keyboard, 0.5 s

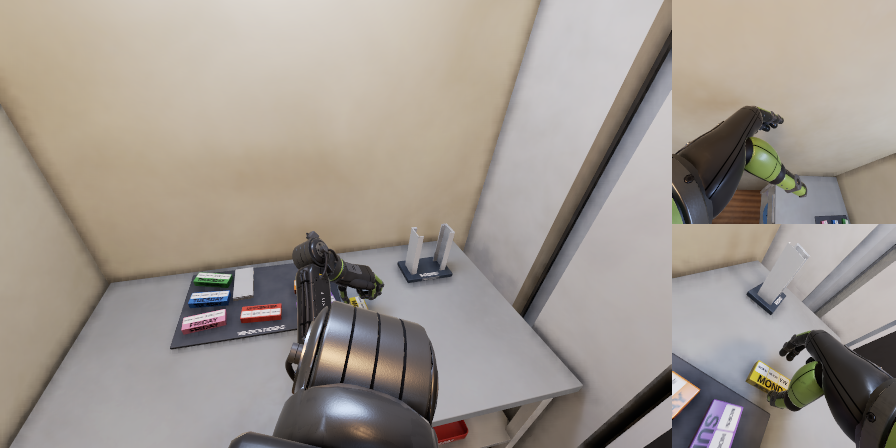R 65 590 540, 12 99 3, 96 -12 26, 58, tips 15 10 124, 24 83 125, 7 83 125, -10 40 66, -21 39 60. L -414 -98 -55, -29 59 75, 90 -10 43, 96, tips 15 12 123, 21 -106 124, 4 -106 125, -13 -107 122, -28 -104 102. Base. Head -79 33. Camera 1448, 0 55 83, 100 0 0

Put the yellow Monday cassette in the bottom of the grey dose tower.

R> d2 f29 s1
